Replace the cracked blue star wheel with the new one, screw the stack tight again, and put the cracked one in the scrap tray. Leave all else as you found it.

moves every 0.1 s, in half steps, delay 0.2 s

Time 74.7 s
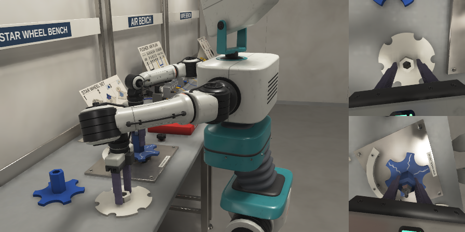C517 R456635583500600500567500426044e515563627 L448651503498600503529498596066e452560431

R500488500 L497488501
R500468500 L495470502
R500440500 L481454505500496500500
R503416499 L454442512500492500500
R503398499 L432442520500488500500
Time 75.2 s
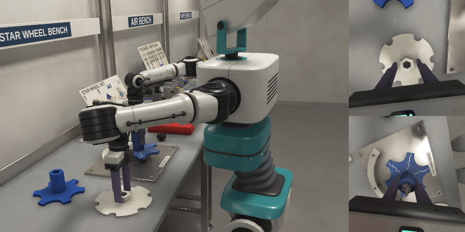C517 R456632583500600500567500426044e515562627 L447648504498600503529498596066e452559431

R500392500 L417452525500486500500
R500392500499500497500 L412462527500484500500e484482541
R505396504e502446490 L410468526500482500500e482482545
R512418529 L407470527499482502500
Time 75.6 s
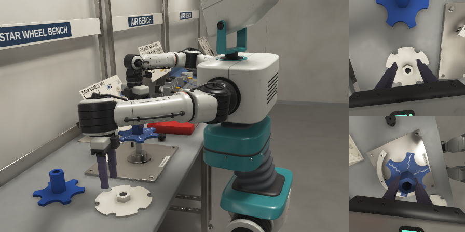C517 R456612583499600500567501426044e516552626 L433636507498600503521498598066e451555434

R525452566 L407472527501482503500
R535488594500502500500 L407474527501484503500
R536506603500504500500 L407476527499484502500
R535516600 L408480525499484502500
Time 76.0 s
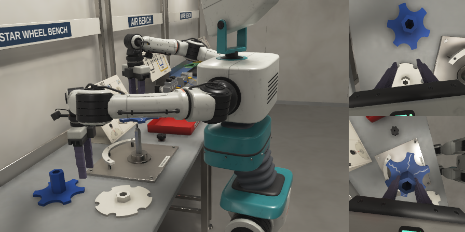C517 R459595589500600500567500426044e519544629 L413629513498600503507498600066e447553445

R536522599501502498500 L409486524499486502500
R537524597501504498500 L423496519499490502500
R536524599 L446510515
R536522599500502500500 L469514507
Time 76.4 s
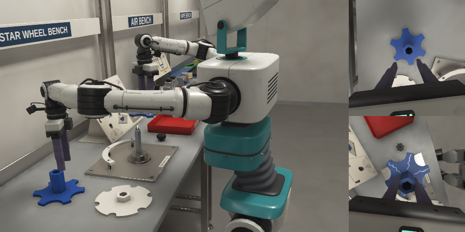C517 R466597611500600500566500425044e533547641 L393625518498600502496498600066e443553461

R534522598500504500500
R534522598
R534520598
R534522598502502501500
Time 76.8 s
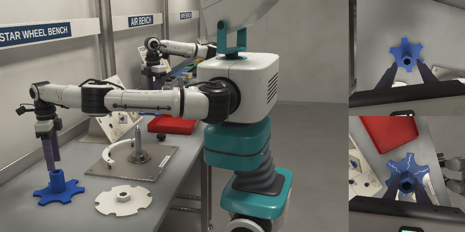C517 R473602630500600499564499423044e545551648 L386626520498600502494498600066e443555470

R535522596502504501500
R537522597e533504509
R538524599501504498500e530502506
R538526599
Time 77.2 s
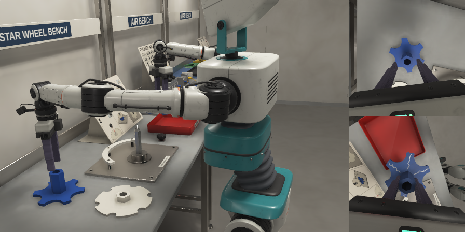C517 R481608654500600500562500422044e555554651 L386626520497600502494498600066e443555470

R538530597500504500500
R535540594 L500502500
R534550587502502501500
R527566571
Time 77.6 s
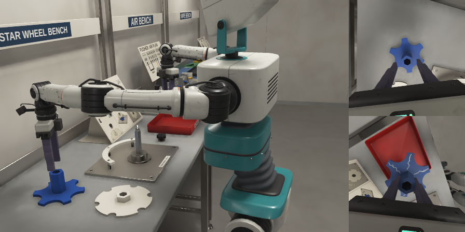C517 R489614676500600499561499420044e559556652 L386626520497600502494498600066e443555470

R517580550503502499500
R508584529
R502576512
R499560502
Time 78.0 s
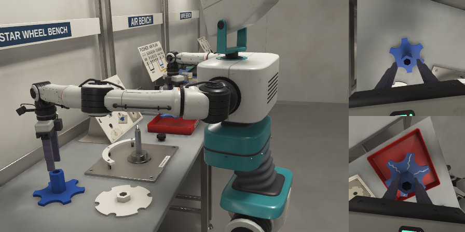C517 R495626691500600499560499420044e559561652 L386626520497600502494498600066e443555470

R499542497
R499524497
hold
hold
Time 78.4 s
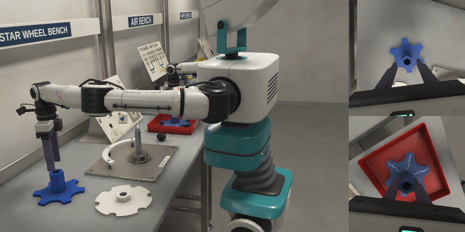C517 R496643693501600500559499419044e557566652 L386627520497600502494498600066e443555470

hold
hold
L501522503
L503548503
L501566503
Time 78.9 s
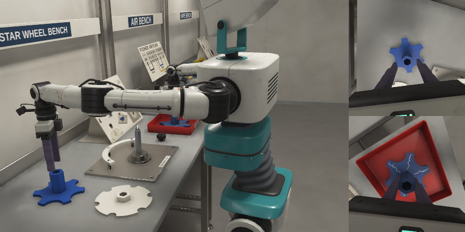C517 R495643693500600500559500419044e558567652 L386627520497600502494498600066e443555470

L497568501
L498556499
L500540500
L500520500
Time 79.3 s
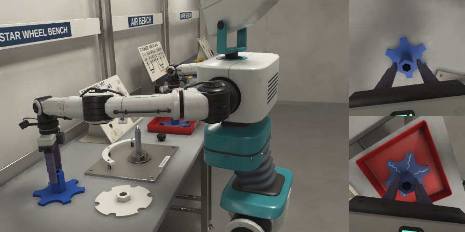C517 R496643693500600500559500419044e558567652 L386641520498600502494498600066e443561471

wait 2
L500498500500500500465
hold
L502500501
hold
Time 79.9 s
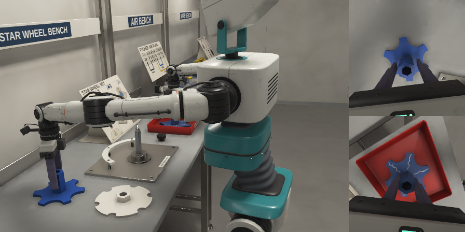C517 R496643693500600500559500419044e558567652 L386644520497600502494498600066e443564472

hold
hold
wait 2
R500502500500500500522 L501478498
R500498500 L502452501
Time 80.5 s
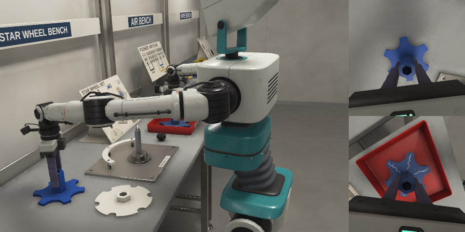C517 R496643693500600500559500419044e558567652 L386644520497600502494498600044e443564472

R500478500 L507422509502502501500
R500452500 L521406517500504500500
R496422494500490500500 L537404530500508500500e503444493
R493414480500476500500 L552414542500510500500
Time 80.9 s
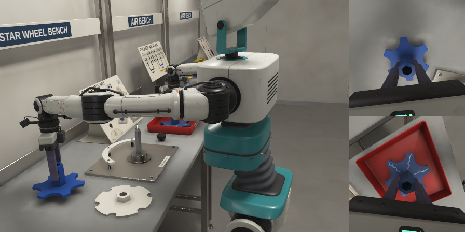C517 R496643693500600500559500419044e558566652 L386638521497600502494498600044e443559470

R485436453500452500500 L560428554500512500500
R476468426500430500500 L566438561501512498500
R471494411498422499500 L571446565501512498500
R470510404498420499500 L575452565500514500500
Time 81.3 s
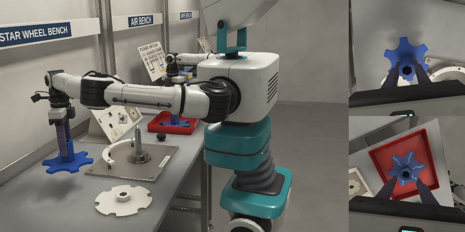C517 R494627690500600500569500428066e560560652 L395618528496600502500498600044e444549469

R470516404498420499500 L576456567500514500500
R469518406498420499500e486500498 L574460569501512498500
R468522407498420499500 L571464570501512498500e514476551
R469526410498422499500 L570464571500512500500e517472554
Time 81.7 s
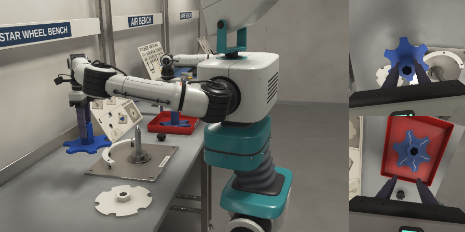C517 R487627668500600500599500486066e561561653 L413606545497600503512498599044e445543475

R472532413498426499500 L573464570500512500500e520476558
R474540420499436502500 L577468572501514498500e522482558
R479540444499462502500 L577476570501514498500
R487534469499486502500 L577482570502512501500
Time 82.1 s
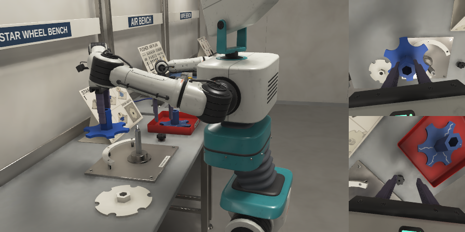C517 R480632648501600500590499544066e555562651 L428598560497600502521498598044e449538487

R496522488 L578496568502510501500
L575506565500508500500
R500500500 L557516547
L534522527
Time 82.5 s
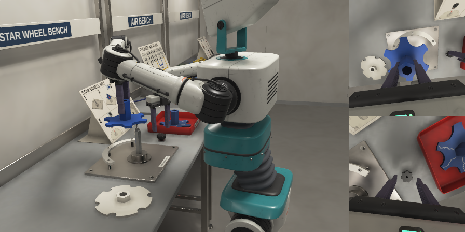C517 R477640639500600500581500559066e552565650 L443595574498600503529498596044e454536500

L513516512
R500500500
hold
hold
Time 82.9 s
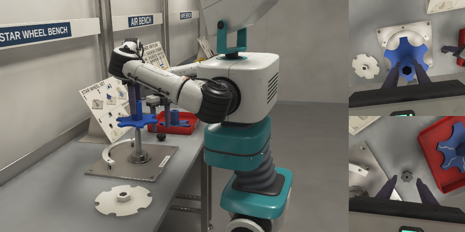C517 R476640639500600500581500559066e552565650 L454599583498600503531498595044e457538507

L501514498
L501530498
L500534500
L500526500
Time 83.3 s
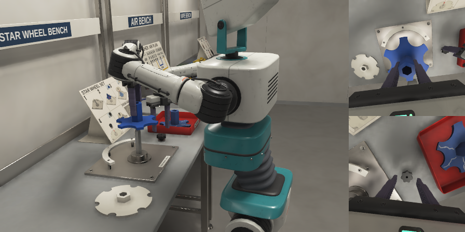C517 R477640639500600500581500559066e552565650 L454601583498600503531498595044e457538507

L501522498
L501520498
L500518500
L500516500
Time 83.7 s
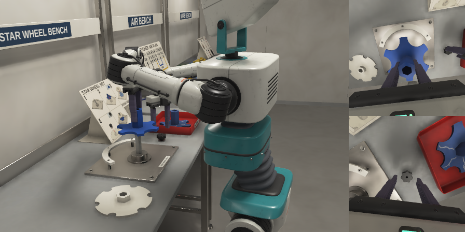C517 R477640639500600500581500559066e552565650 L454607583498600503531498595044e456541507

L502510501
hold
hold
hold
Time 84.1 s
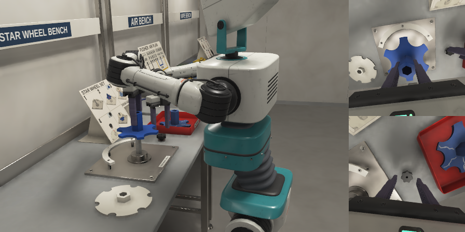C517 R476640639500600500581500559066e552565650 L454610583498600503531498595044e455543507

hold
L503520499
L503546499
L501566498
L501576498
L502574501
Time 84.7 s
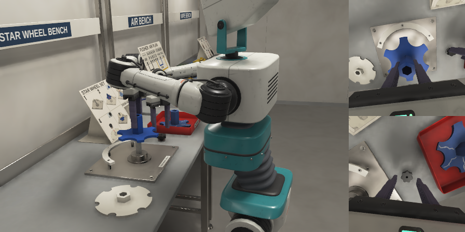C517 R476640639500600500581500559066e552565650 L454615583498600503531498595044e455545507

L502566501e500528504
L502546501e500520504
L502526501e501510503
L502510501
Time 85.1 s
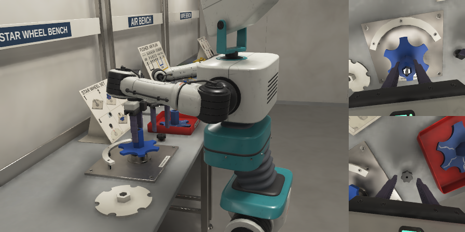C517 R476640639500600500581500559066e552565650 L454629583498600503531498595044e454553507

L502502501
hold
hold
L500498500
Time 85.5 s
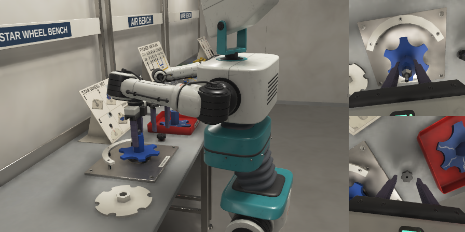C517 R476640639500600500581500559066e552565650 L454634583498600503531498595044e454554508

hold
hold
hold
L500500500500500500522
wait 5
